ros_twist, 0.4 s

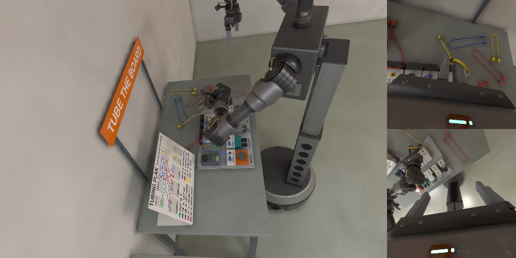R 381 -67 1402, 0 0 -100, 0 -100 0, 110. L 537 155 1034, 72 10 -69, 23 -97 9, 11. Base. Camera -26 1034 2083, 39 -51 -77, -89 -41 -18

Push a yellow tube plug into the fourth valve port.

right_twist: {linear: {x: 0.000, y: -0.001, z: 0.000}, angular: {x: 0.00, y: 0.00, z: 0.00}}
right_gripper: {position: 0.110}
left_twist: {linear: {x: -0.046, y: -0.037, z: -0.160}, angular: {x: 0.12, y: 0.23, z: 0.26}}
left_gripper: {position: 0.000}
cmd_vel: {linear: {x: 0.000, y: 0.000}, angular: {z: 0.000}}
